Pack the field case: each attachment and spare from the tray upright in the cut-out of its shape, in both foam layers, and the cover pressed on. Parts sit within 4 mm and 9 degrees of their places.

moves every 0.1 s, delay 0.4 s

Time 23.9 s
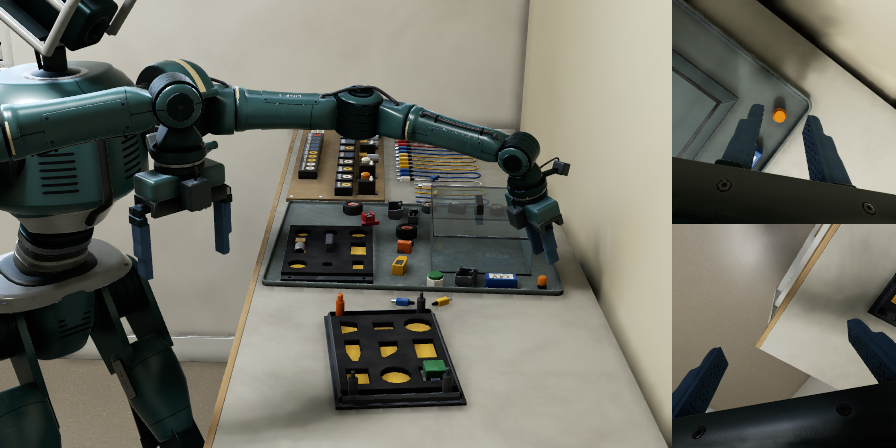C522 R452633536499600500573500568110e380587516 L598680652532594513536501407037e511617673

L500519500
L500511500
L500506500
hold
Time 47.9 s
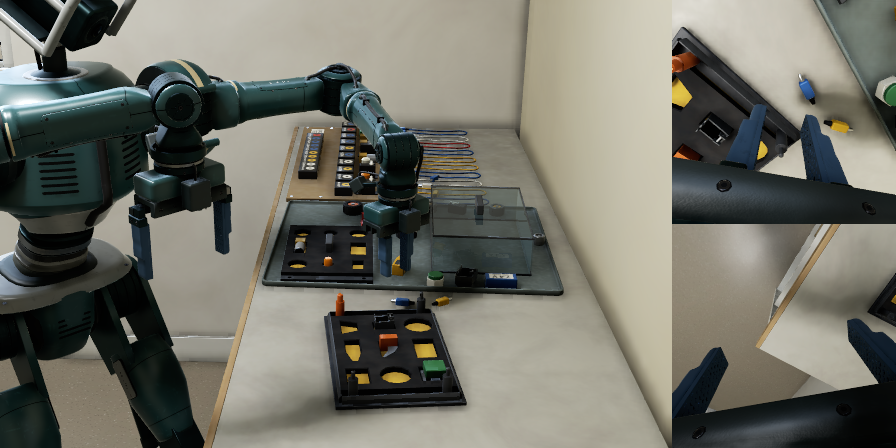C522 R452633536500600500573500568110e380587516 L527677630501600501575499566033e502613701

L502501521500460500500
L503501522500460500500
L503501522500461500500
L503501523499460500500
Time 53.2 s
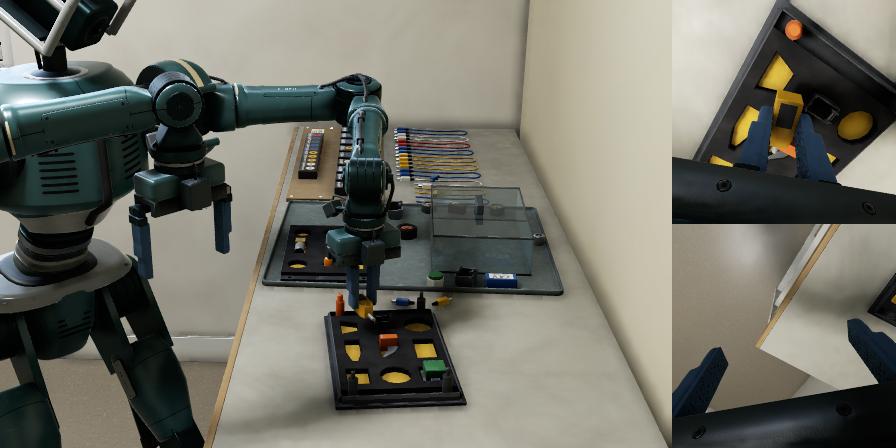C522 R452633536500600500573500568110e380587516 L512680599499600501594500534021e511613676

hold
L500500500
L500501500
L501509500
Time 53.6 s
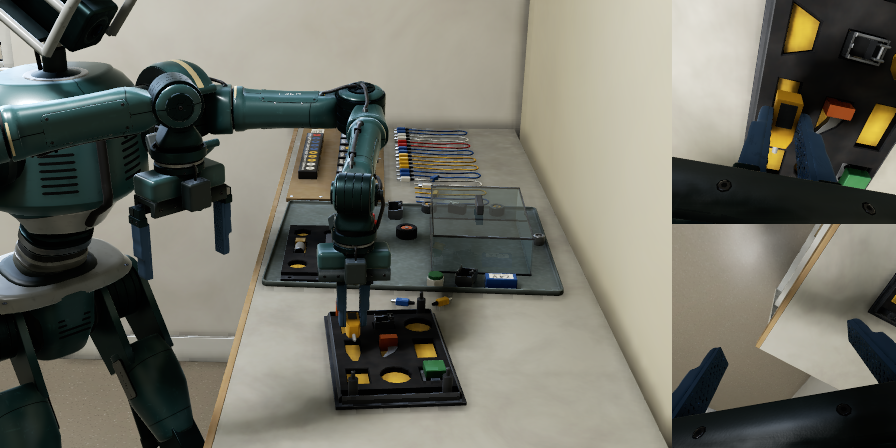C522 R452633536499600500573500568110e380587516 L508681588500600500600500507021e512613662

L501516501500499499500
L500517501
L500512500
L500509500
L500508500
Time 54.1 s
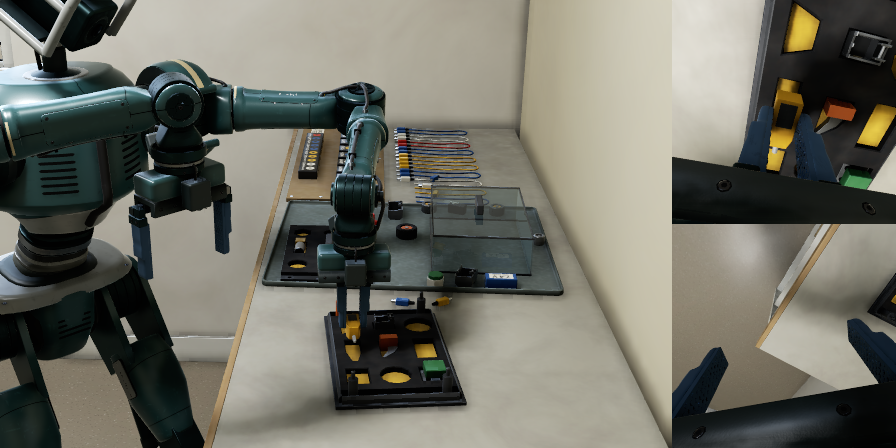C522 R452633536500600500573500568110e380587516 L508683588500600500600500507021e512614662

L500507500
L500505500
L500503500
hold
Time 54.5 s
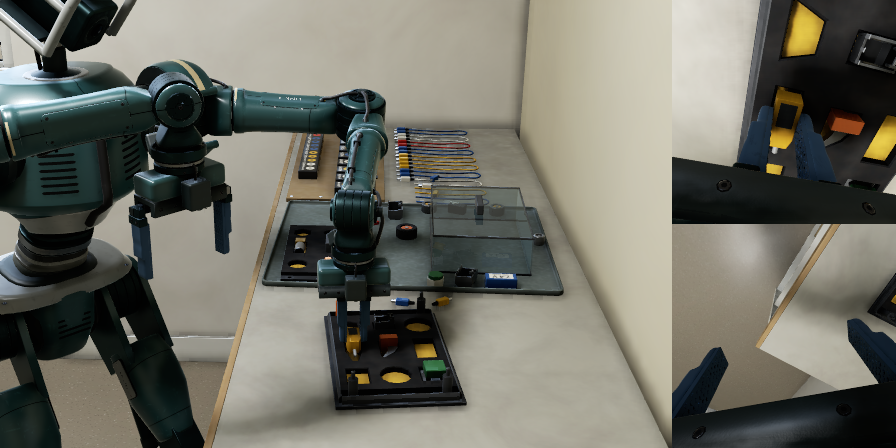C522 R452633536500600500573500568110e380587516 L508688588500600500600500508021e512616661

hold
L500500500500500500518
L500499500
L500498500
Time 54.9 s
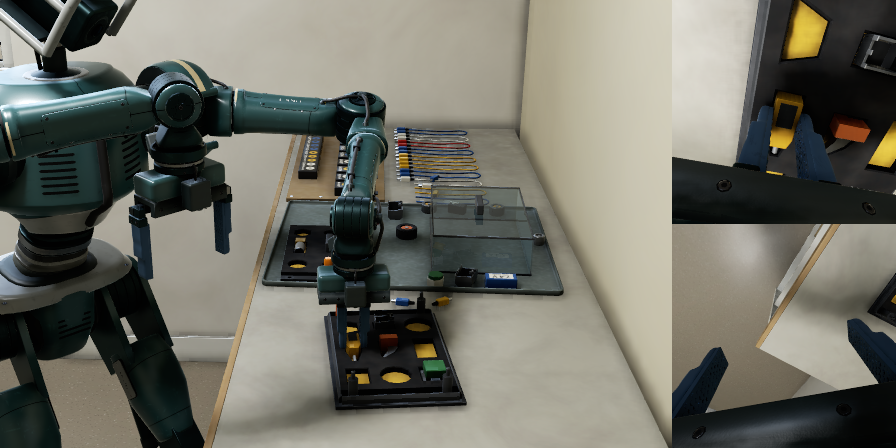C522 R452633536500600500573500568110e380587516 L508691588500600500600500508021e512617661

L501495501
L503485504
L507476509500501500500
L517476521500503500500
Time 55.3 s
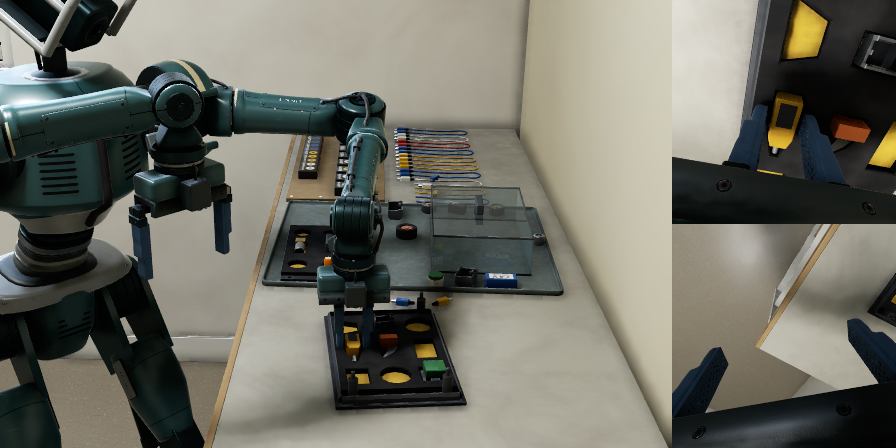C522 R452633536500600500573500568110e380587516 L508691588500600500600500508035e512617661

L526483533500505500500e498491534
L532490539500507500500e496494538
L532494541500508500500e493498536
L533496542501508500500e491500534
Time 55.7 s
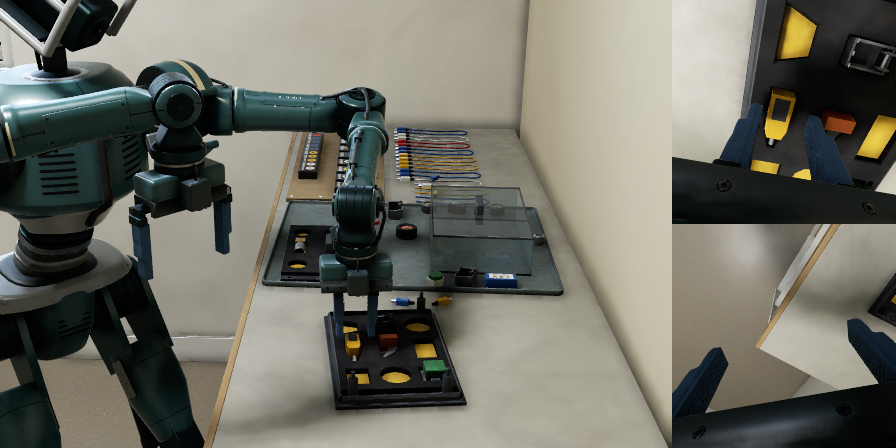C522 R452633536500600500573500568110e380587516 L510685589501600500600499507039e512615663

L533497541501509500500e491499531
L533499541500510500500e491500528
L534500542500510500500e491501526
L533500541500510500500e491501522
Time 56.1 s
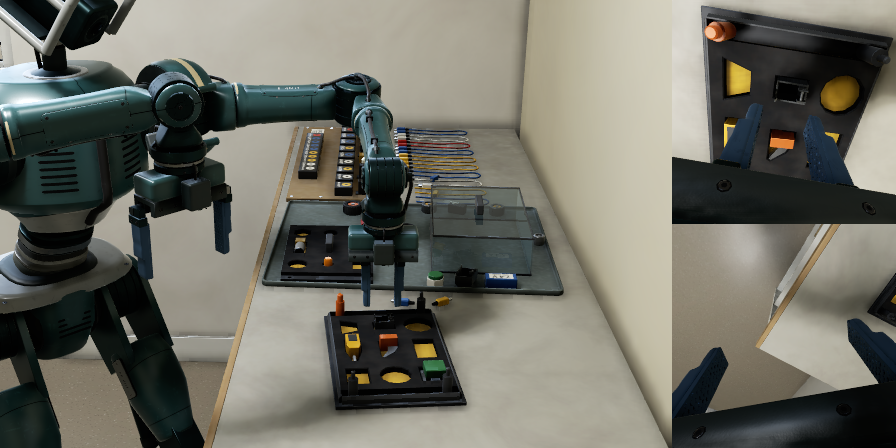C522 R452633536500600500573500568110e380587516 L522680605500600500600500498039e510613679

L533500541501510499500e492501519
L533500542501510499500e492501516
L533501542501509500500e494501513
L533502541500508500500e495500509
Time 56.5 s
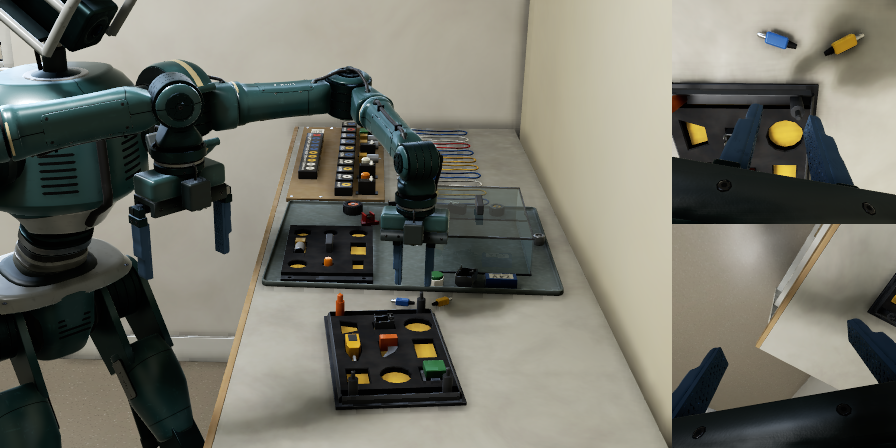C522 R452633536500600500573500568110e380587516 L534679621500600500599500486039e506613691

L532503539500507499500
L527504533500505499500
L521504526501504499500
L512502515
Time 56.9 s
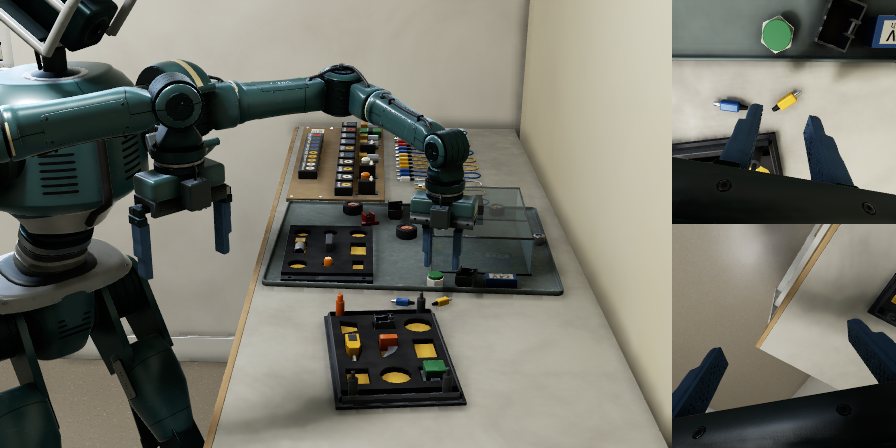C522 R452633536500600500573500568110e380587516 L550679641500600500595500470039e503613698

L504501505
hold
hold
L500512499500500501500
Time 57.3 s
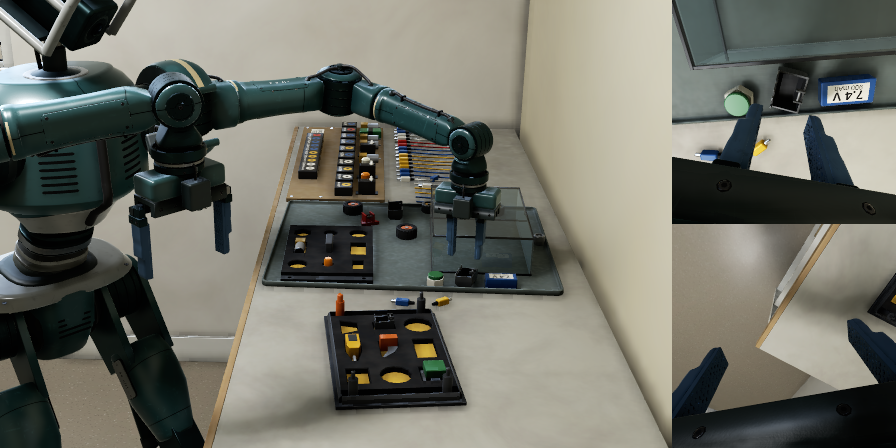C522 R452633536500600500573500568110e380587516 L561680655500600500593500462039e502614700

L499523500
L499527500
L500522500
L500515500
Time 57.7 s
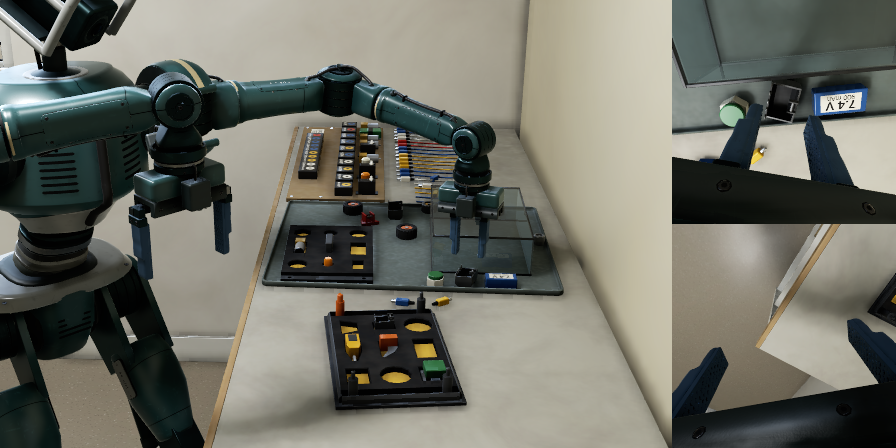C522 R452633536500600500573500568110e380587516 L563681657501600501592500462039e502614700

L500507500
L500503500
hold
hold
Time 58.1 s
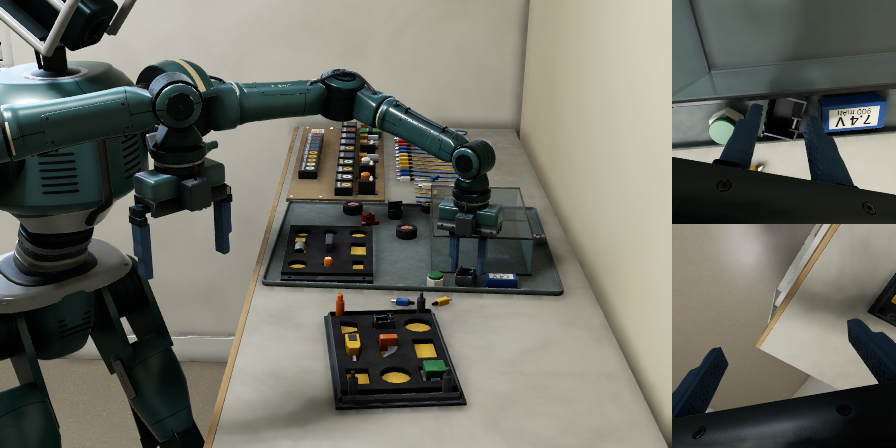C522 R452633536500600500573500568110e380587516 L562690657499600501592501462039e503616698

hold
L500499500500500500461
hold
hold
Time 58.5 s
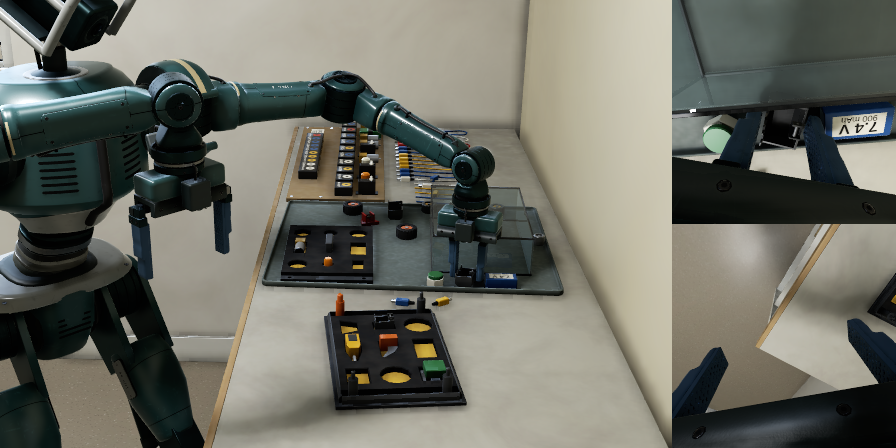C522 R452633536500600500573500568110e380587516 L562692657500600501592501462039e503616698

hold
hold
hold
L499493498
L497479495
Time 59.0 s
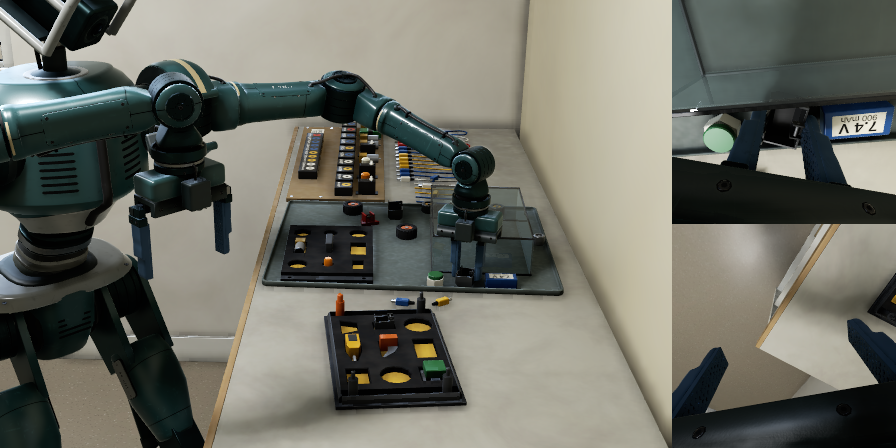C522 R452633536500600500573500568110e380587516 L562692657500600501592501462032e503616698

L492470487500499500500
L485470475500498500500
L479475463500496500500
L476481458500495501500
Re500501500 L475488457500494501500e507494486
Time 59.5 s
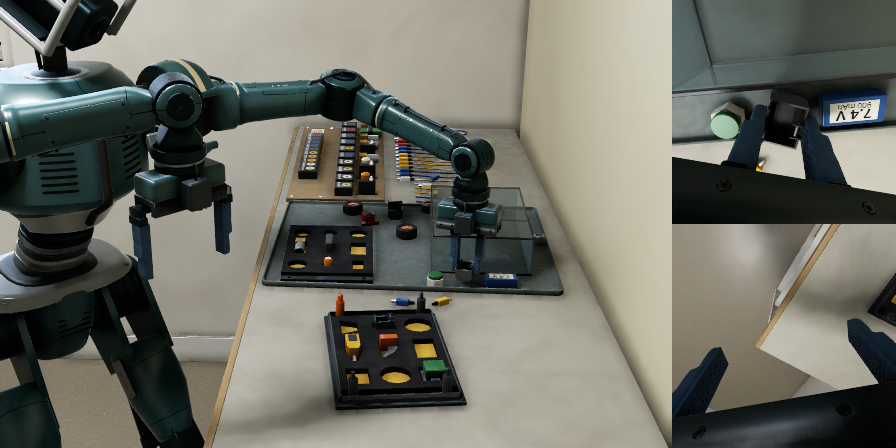C522 R452633536499600500573500568110e380587516 L562688656500600501592501462031e503615698

L474492454499494500500
L473496455500493500500
L473499455500492501500
L473500455500492501500
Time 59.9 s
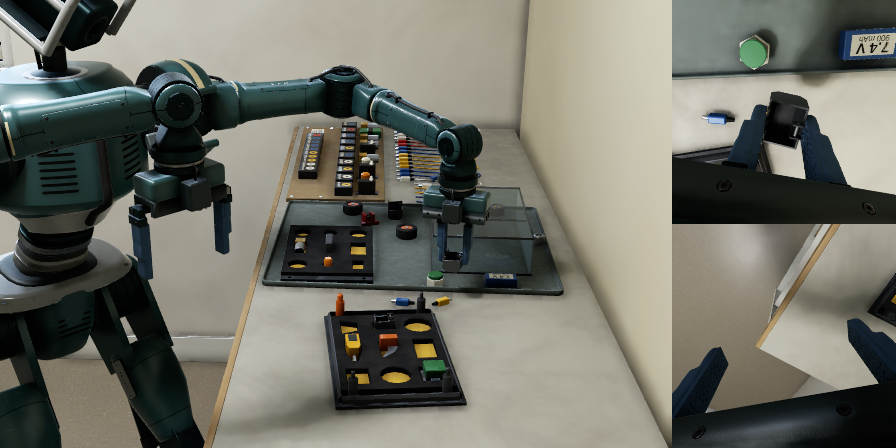C522 R452633536499600500573500568110e380587516 L553677640500600501595501468031e504614697

L473500455500492500500
Re500500500 L474500455500492500500e508496469
L474500454499492500500e507495466
L474500455499492500500
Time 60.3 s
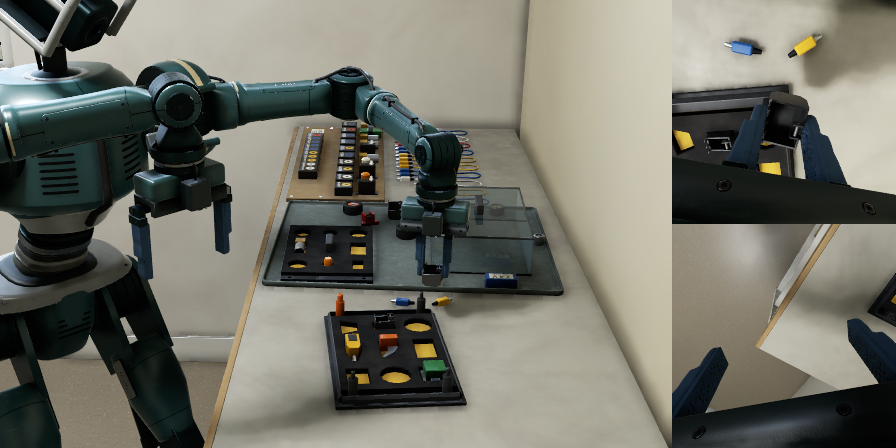C522 R452633536500600500573500568110e380587516 L543675623500600501597500477031e507612688

L473500455500492501500
L473501455500492501500
L473502454500493500500
L474504456500494500500e497500458
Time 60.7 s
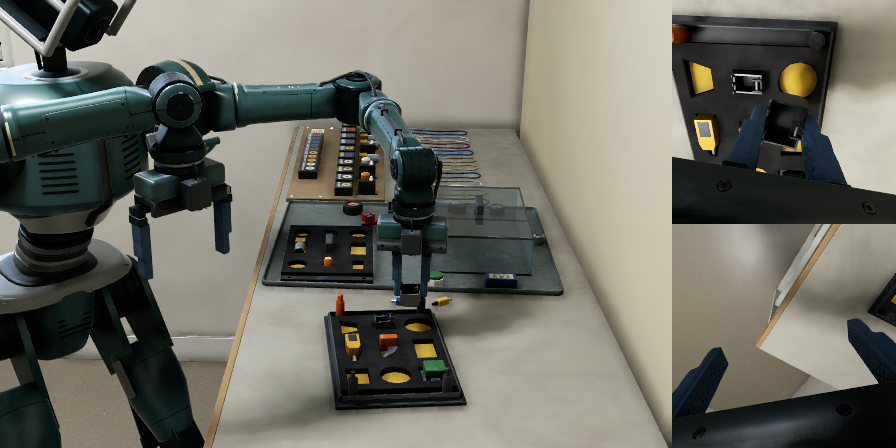C522 R452633536500600500573500568110e380587516 L530675601500600501599500490031e511611675

L475506457499494500500e495500459
L477508461499495500500
L481512468500497500500
L489510480
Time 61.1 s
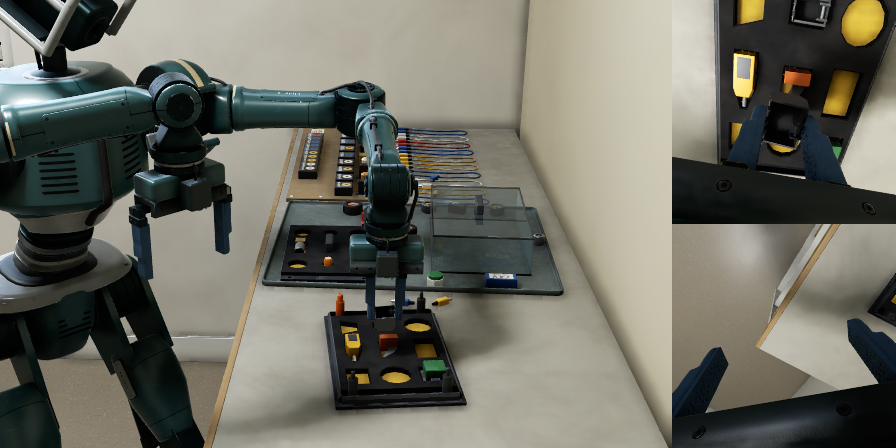C522 R452633536499600500573500568110e380587516 L519676581500600501600500501031e512612658

L495505492
L499501498
hold
hold
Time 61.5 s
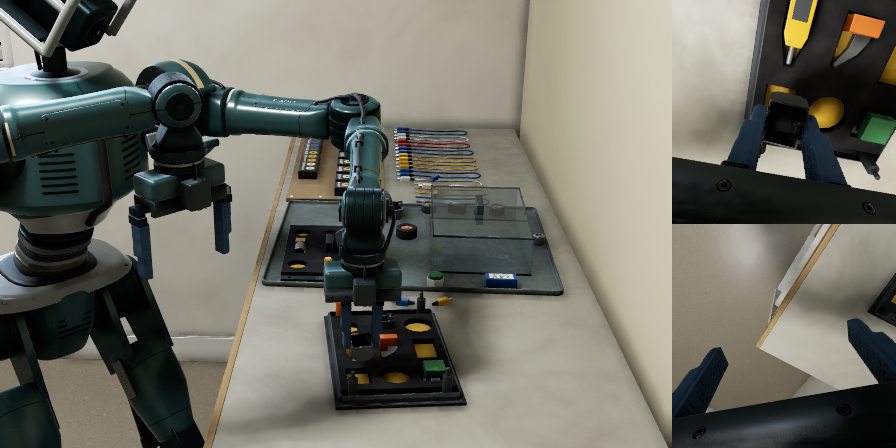C522 R452633536500600500573500568110e380587516 L511680567499600501600501507031e509613641

L500509501
L501517501500499499500
L501518501
L501512500
L500509500
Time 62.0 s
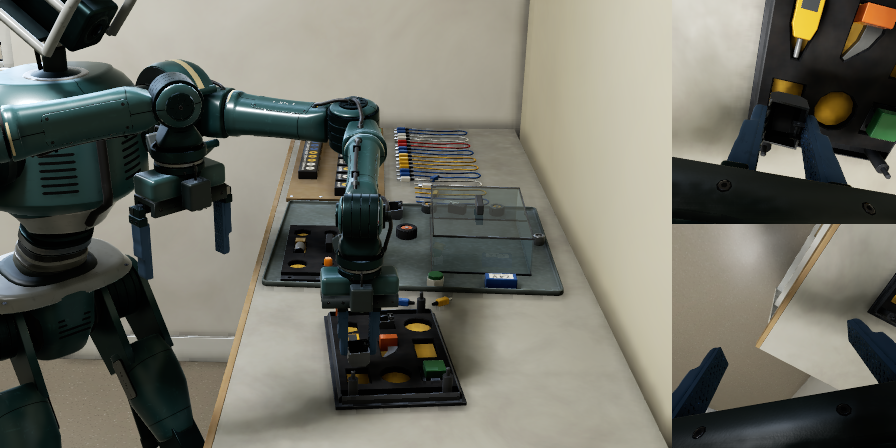C522 R452633536500600500573500568110e380587516 L510681565499600501600500507031e509614639

L500508500
L500507500
L500506500
hold
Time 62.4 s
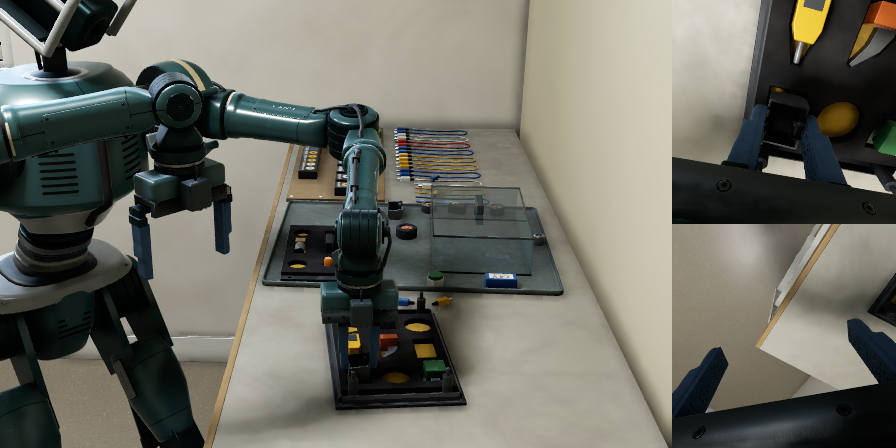C522 R452633536500600500573500568110e380587516 L510688565500600501600500508031e508617639

hold
hold
hold
L500500500500500500510
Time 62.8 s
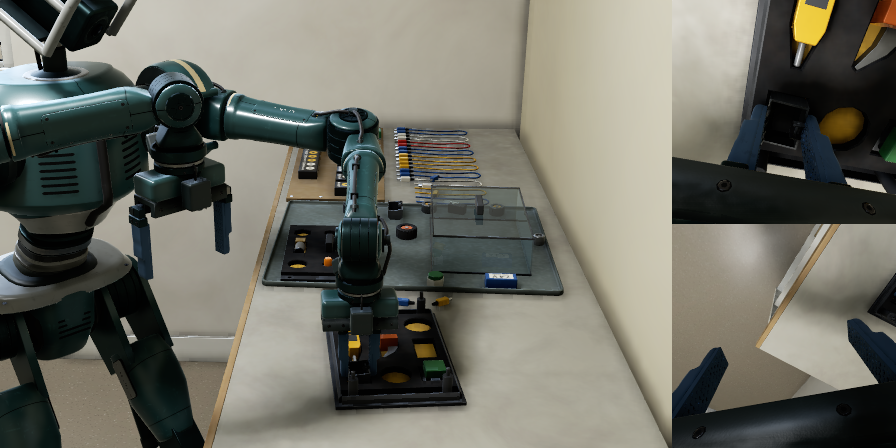C522 R452633536500600500573500568110e380587516 L510691565500600501600500508031e508619638

L500499500500500500507
hold
L500495500
L502483502e502489505
L505472506500499500500e503484508
L515474519500494500500e507485522
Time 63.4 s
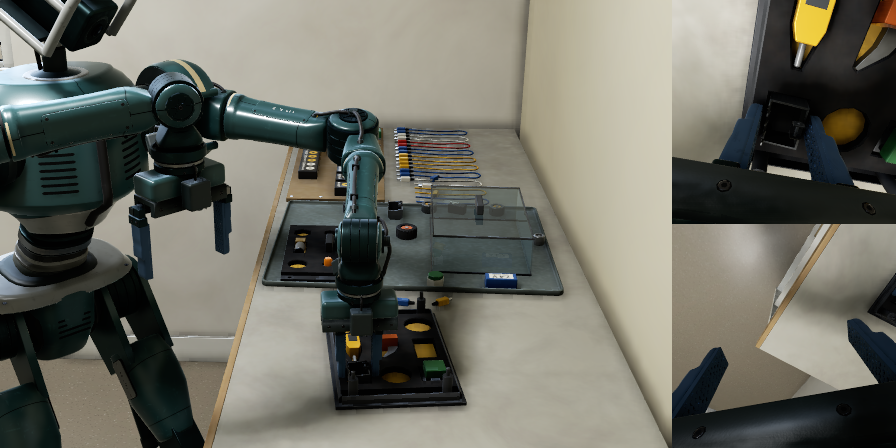C522 R452633536500600500573500568110e380587516 L510691565500600501600500508038e508619638

L526482533500489500500
L533490542500485500500
L534492542500483500500
L533495542500481500500
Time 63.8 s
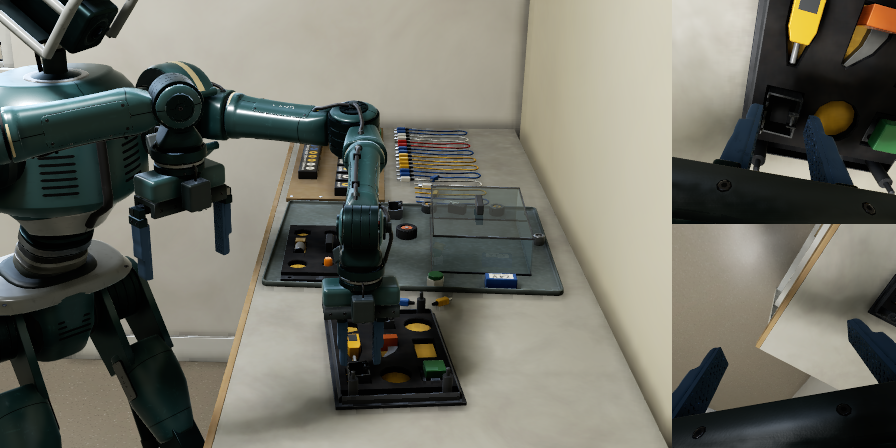C522 R452633536499600500573500568110e380587516 L511686566501600501600499508038e509615640

L533497542500479500500
L533499543500478500500e499498533
L534500544500476500500e498496530
L534500543500475500500
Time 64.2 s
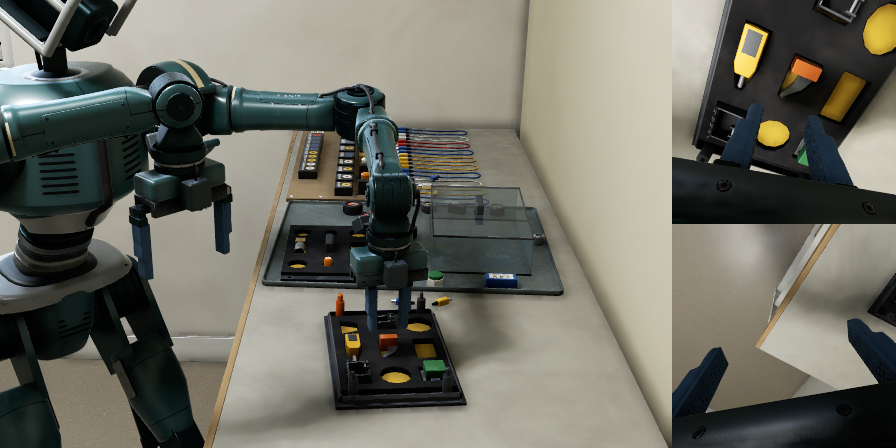C522 R452633536500600500573500568110e380587516 L523678582501600500596499528038e512613656

L533500543500475500500
L534500543500476500500
L534500542500476500500
L533500542501476500500
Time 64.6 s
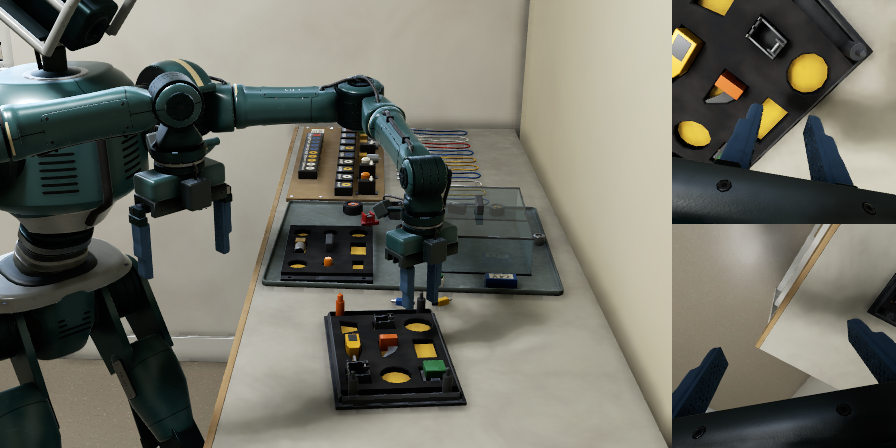C522 R452633536500600500573500568110e380587516 L535677598500600500584499554038e511612671

L533500543501477500500
L534500543500478500500
L534501543500479499500e499499507
L534502543500482499500e499499503
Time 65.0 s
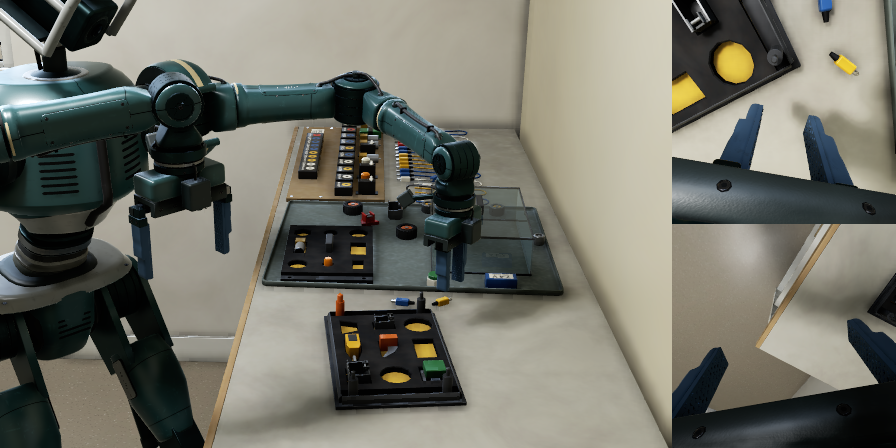C522 R452633536500600500573500568110e380587516 L551677619500600500556500583038e510613681

L533502541500484499500e501501498
L528504535500488500500e502503493
L522504527500492500500
L512503515501496499500
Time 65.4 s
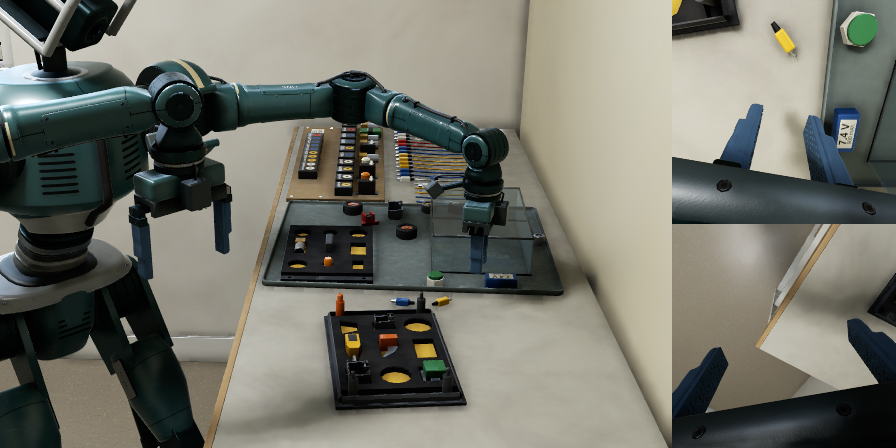C522 R452633536500600500573500568110e380587516 L566678637500600500526500597038e508613685

L504501505
hold
L500500500500500500500
hold
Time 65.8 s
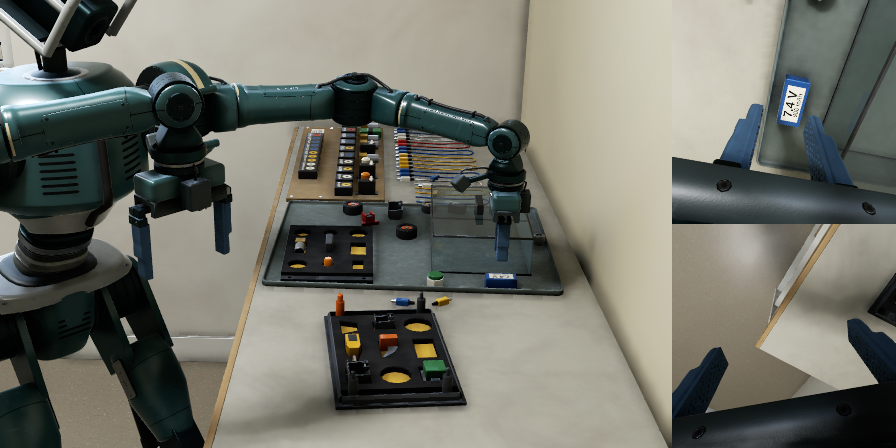C522 R452633536500600500573500568110e380587516 L577679652500600500508500600038e509614683

hold
L499509500
L499518500500500501500
L499523500
L500522500
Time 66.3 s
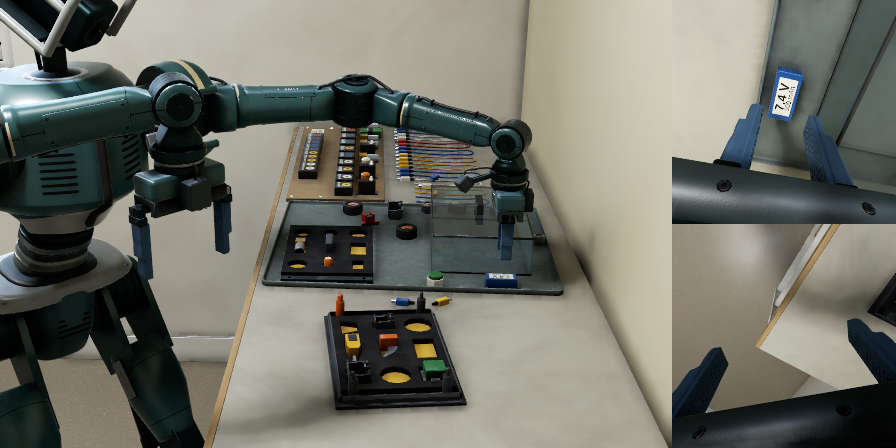C522 R452633536500600500573500568110e380587516 L578679654500600501506499600038e509614682

L500518500
L500514500
L500509500
L500505500
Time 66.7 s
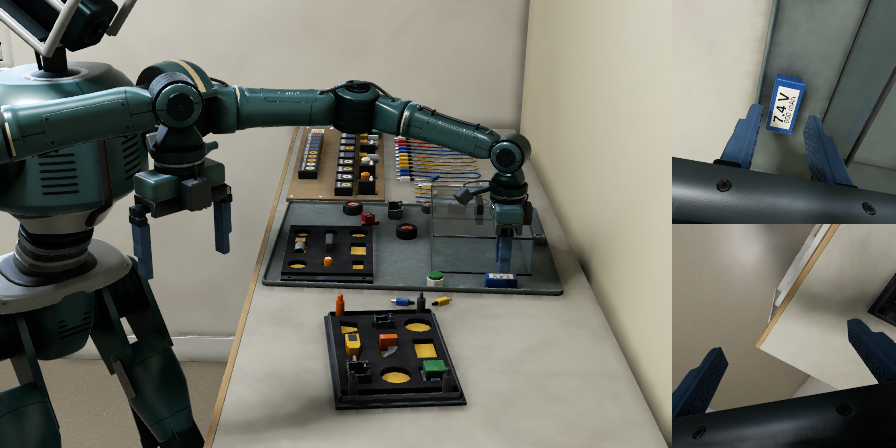C522 R452633536500600500573500568110e380587516 L578687654499600501506499600038e510617681

L500502500
hold
hold
hold
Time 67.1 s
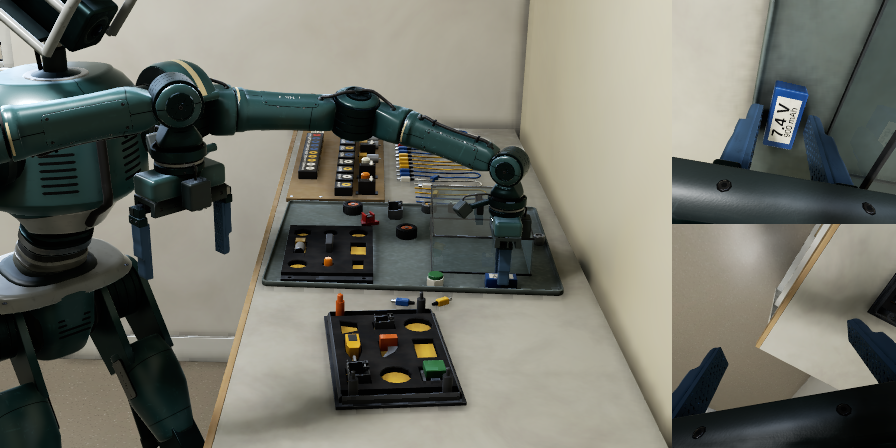C522 R452633536500600500573500568110e380587516 L578692654499600500506500600038e510620679

L500500500500500500461
hold
hold
hold
hold
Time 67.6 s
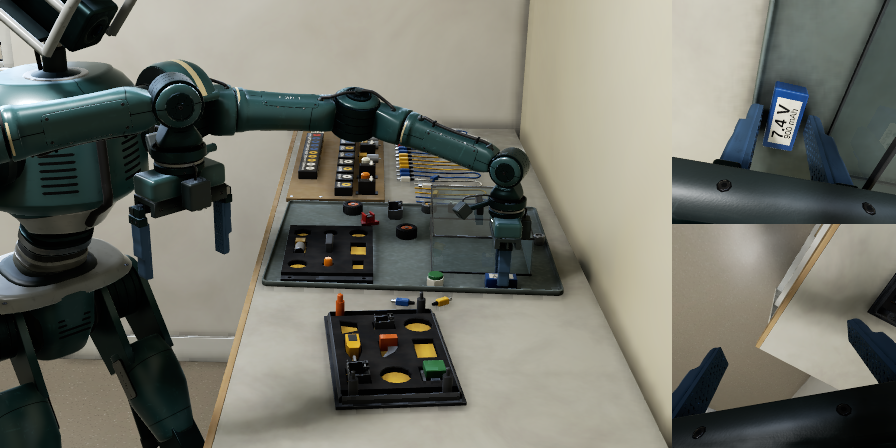C522 R452633536500600500573500568110e380587516 L578692654500600500506500600038e510620679

hold
L499492500
L499476500
L495461503500498500500
L489452506500495500500
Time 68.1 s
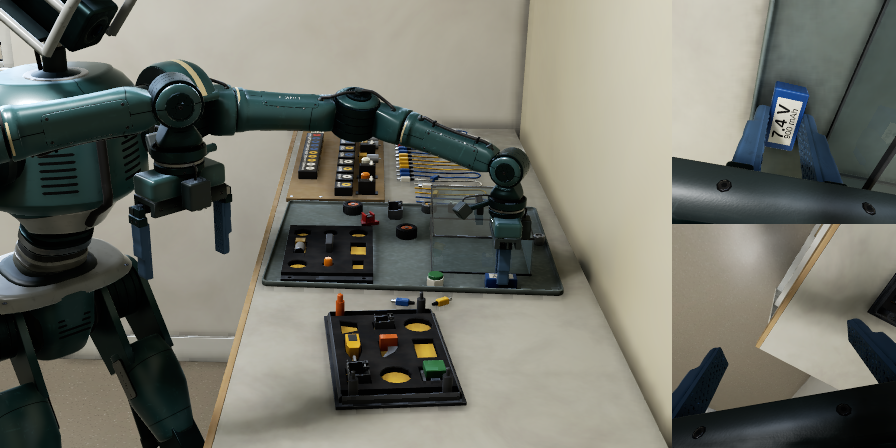C522 R452633536500600500573500568110e380587516 L578692654500600500506500600027e510620679

L479456512500489500500
L467467518500482500500
L458481523500474501500
L454492525499468501500
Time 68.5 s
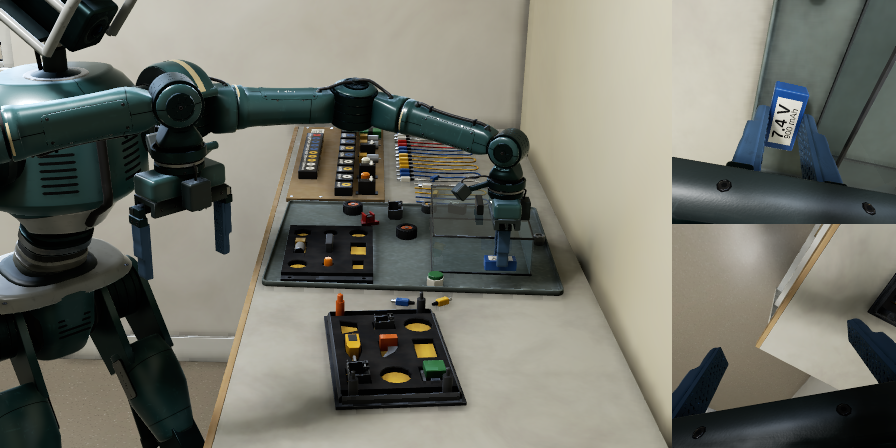C522 R452633536499600500573500568110e380587516 L576681654500600501504499600027e509616683

L453498525499464501500
L453500525500462501500
Re500500500 L454501525500461501500e465509536
L454502525500460501500
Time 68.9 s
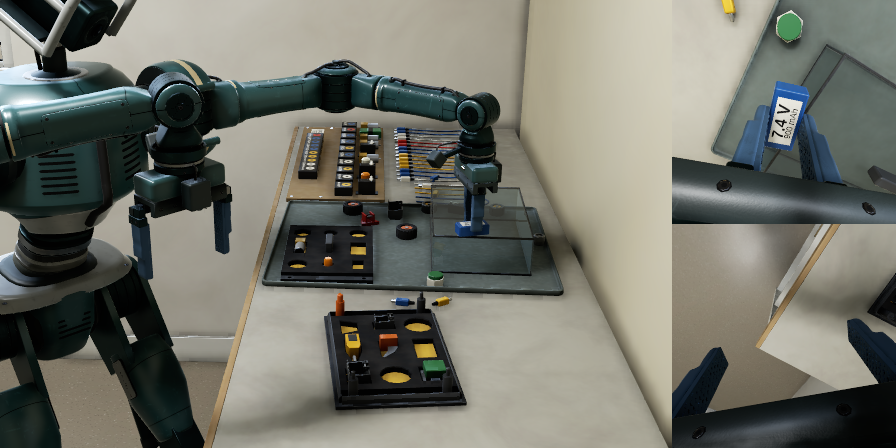C522 R452633536499600500573500568110e380587516 L562668662501600501474499597027e501613702

L453504525499461501500
L453507526499462501500
L453511526500465501500e455508525
L454516525500470501500e454508521
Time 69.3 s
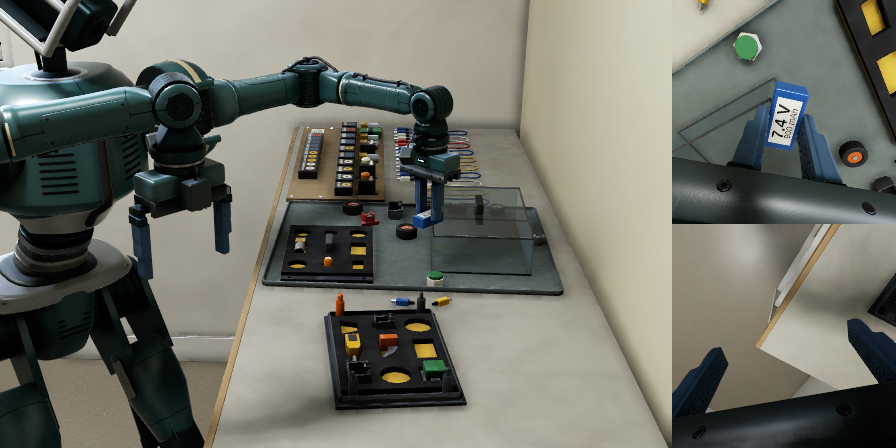C522 R452633536499600500573500568110e380587516 L542668673501600501427500568027e486615719

L462521520500477501500e459508516
L473525515500485501500
L484521509500493501500
L493510504500498500500
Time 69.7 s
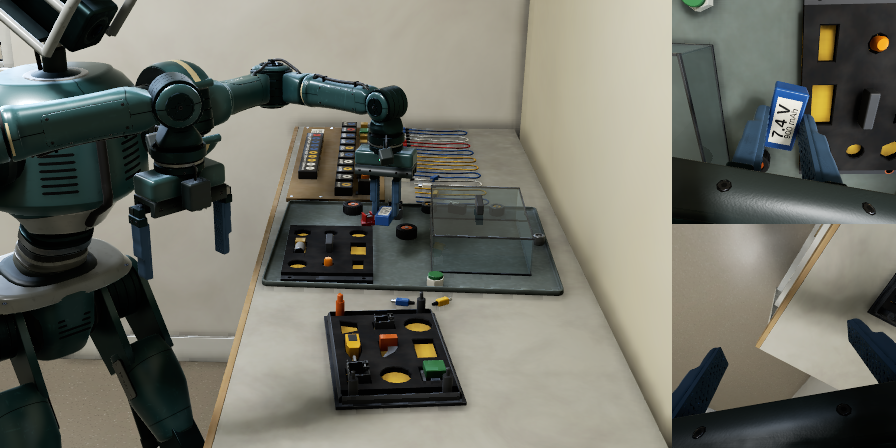C522 R452633536499600500573500568110e380588516 L523672684500600501402500522027e468619732

hold
hold
hold
L500511501
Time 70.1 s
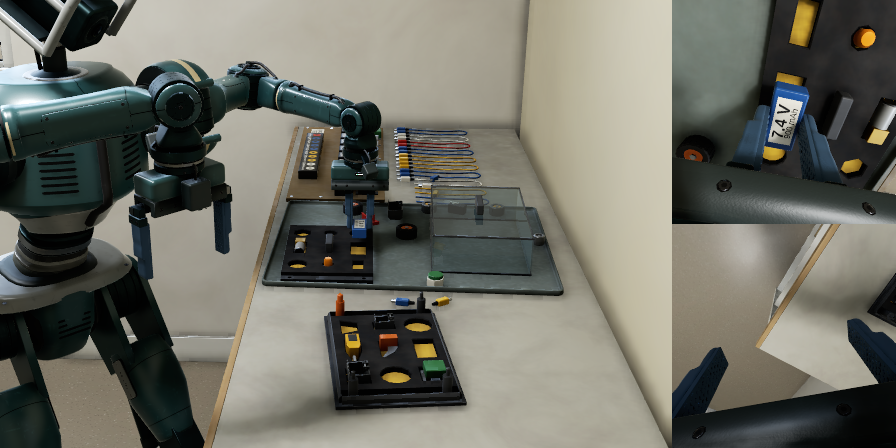C522 R452633536500600500573500568110e380587516 L512681689499600501400499503027e455621736

L500520502500499500500
L500519501
L500513500
L500510500
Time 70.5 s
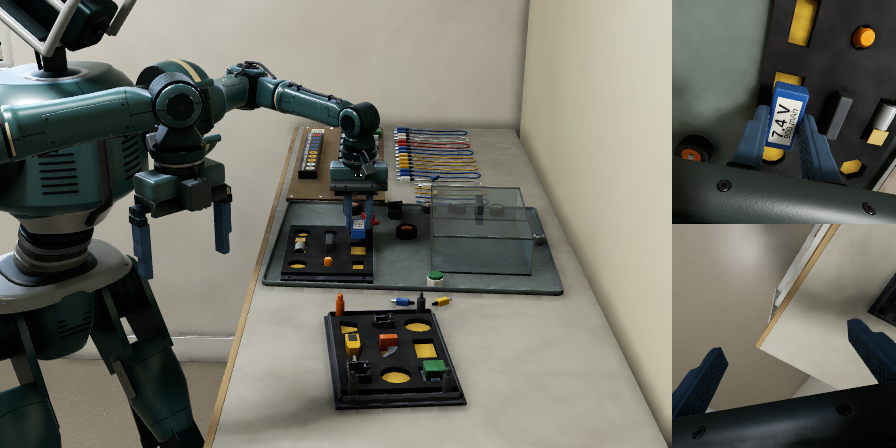C522 R452633536500600500573500568110e380587516 L512681689500600500400500503027e454621736

L500508501
L500507501e499504500
L500506500
hold
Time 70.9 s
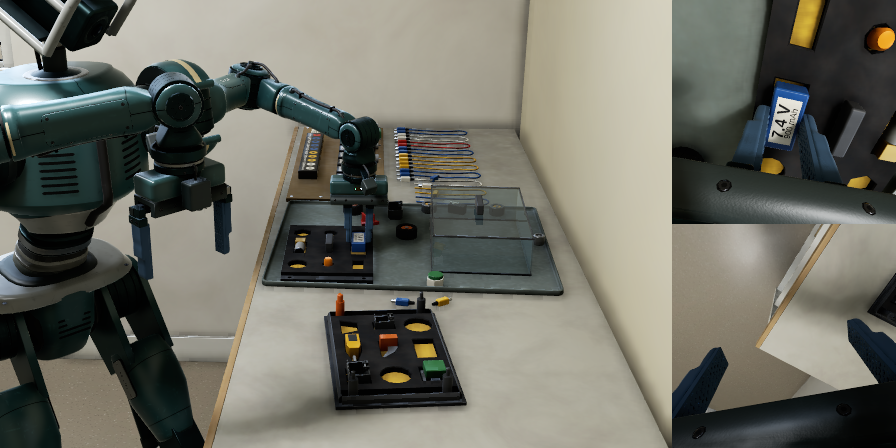C522 R452633536500600500573500568110e380587516 L512688690500600501400500502027e455620736

hold
L500500500500500500540
L500499500500500500540
L500498500500500500537
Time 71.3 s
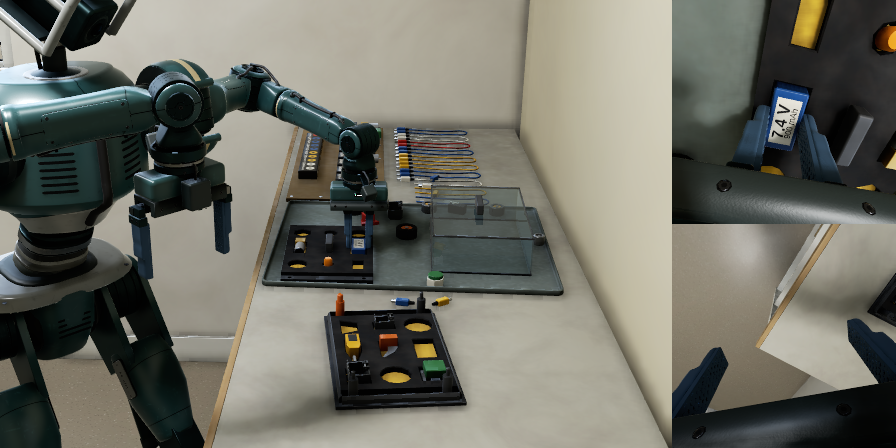C522 R452633536500600500573500568110e380587516 L512691690500600501400500502027e455621736

L500496501
L502487506500503500500
L506478514500508500500
L512479529500519500500
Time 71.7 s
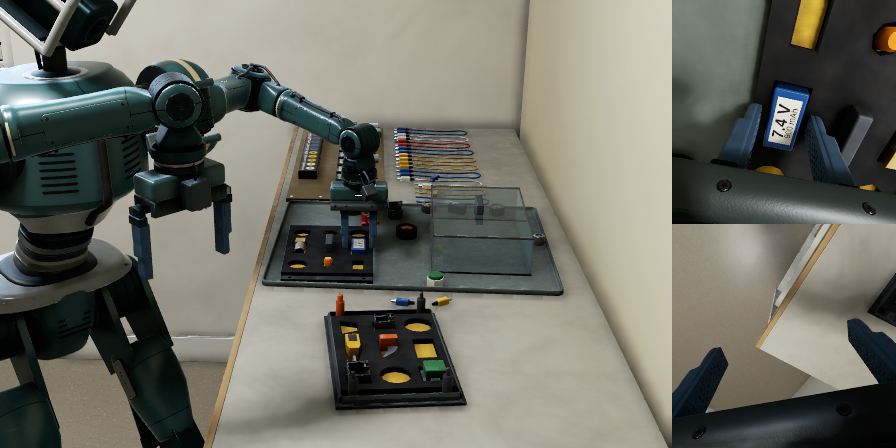C522 R452633536500600500573500568110e380587516 L512691690500600501400500502045e455621736

L516487542500530500500e491499502
L518493546500536500500e492500502
L517496542500538500500e497498501
L516499540501540500500e502495500
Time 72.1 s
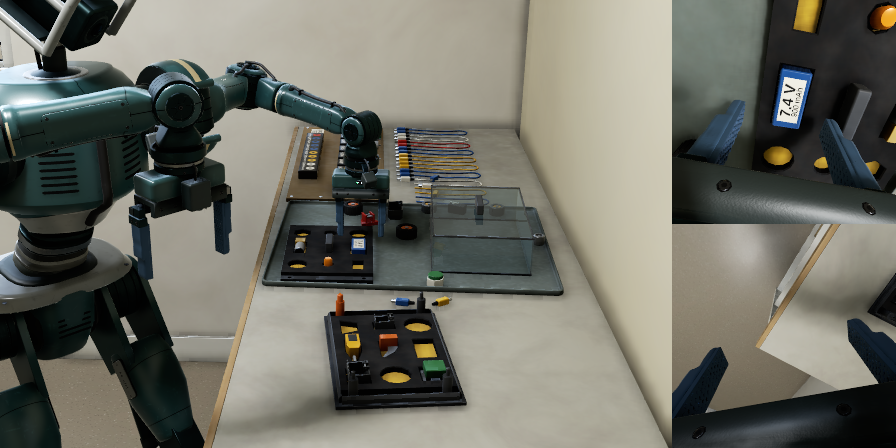C522 R452633536500600500573500568110e380587516 L514684694500600500401500511069e453620737

L516500539501541500500e505498499
L516500538501540500500
L516500539501539499500
L517501542501539499500
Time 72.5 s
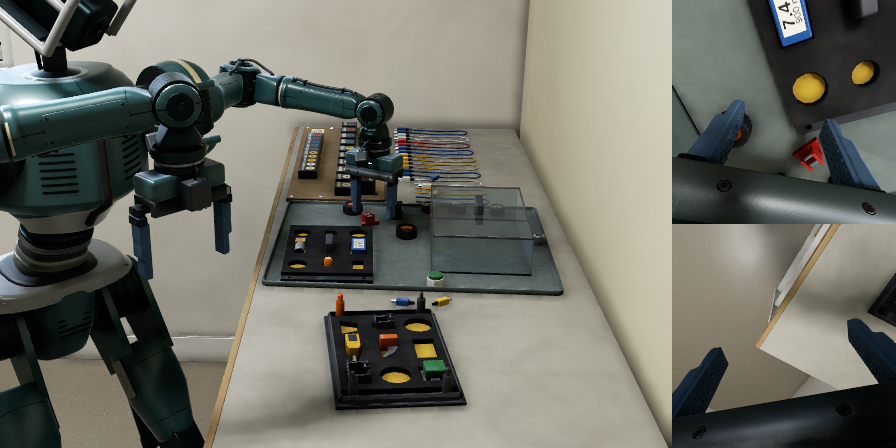C522 R452633536500600500573500568110e380587516 L520682710499600500415500553069e450620737

L517503543501537500500
L516504540501531500500
L512505532501521500500e514505495
L507503518501511500500e508504497
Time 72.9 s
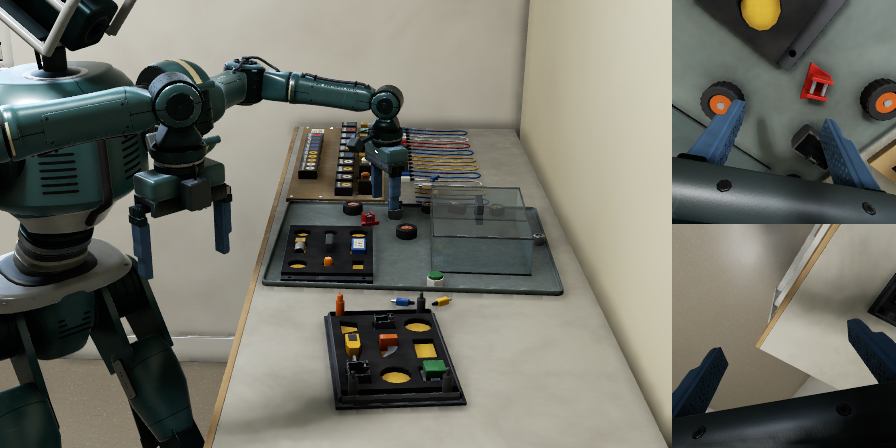C522 R452633536500600500573500568110e380587516 L528681729500600500465500594069e453618737

L503502506
hold
hold
L500506500
